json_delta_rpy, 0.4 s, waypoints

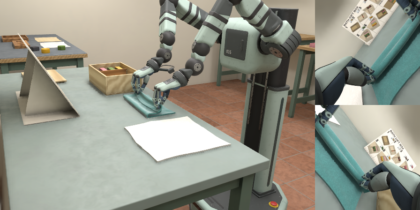R 560 -102 35, 26 2 -97, 96 10 26, 0, tips 13 30 105, 19 42 105, 2 41 105, -10 38 102. L 562 93 35, 26 -3 -97, -96 11 -26, 0, tips 13 -31 105, 22 -42 106, 1 -42 105, -8 -36 47. Base. Camera 1055 1048 423, -43 -84 -34, -89 45 2

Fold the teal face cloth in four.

{"right": {"position": {"x": -5.4, "y": -0.3, "z": -10.5}, "rotation": {"roll": 0.2, "pitch": 0.5, "yaw": 0.0}, "thumb": {"thumb_x": 2.0, "thumb_y": 25.6, "thumb_z": -11.0}, "index": {"index_x": -3.2, "index_y": -13.2, "index_z": -5.9}, "middle": {"middle_x": 2.1, "middle_y": -6.6, "middle_z": -3.8}, "ring": {"ring_x": 0.0, "ring_y": 0.3, "ring_z": 0.0}}, "left": {"position": {"x": -5.7, "y": -0.1, "z": -10.2}, "rotation": {"roll": 0.0, "pitch": 0.4, "yaw": 0.0}, "thumb": {"thumb_x": 2.4, "thumb_y": -25.2, "thumb_z": -10.9}, "index": {"index_x": -5.2, "index_y": 11.3, "index_z": -4.9}, "middle": {"middle_x": 3.2, "middle_y": 10.3, "middle_z": -5.9}, "ring": {"ring_x": 0.0, "ring_y": 0.8, "ring_z": 0.7}}}
